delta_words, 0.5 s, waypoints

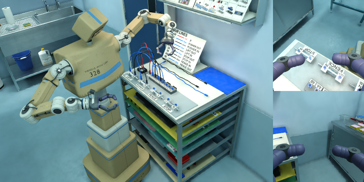R -186 784 1014, 99 9 10, 10 0 -100, 40, tips 0 -28 130, 0 28 131. L 113 815 1543, -30 57 -77, -93 0 37, 40, tips 0 28 130, 0 -28 131. Base. Camera 1157, -6 58 81, 99 10 0

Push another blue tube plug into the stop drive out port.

R right 0 close 1i500500500 L right 12 down 49 away 186 tipaway 14 cw 10 tipright 7 open 1t500500500i500500500 B500500500
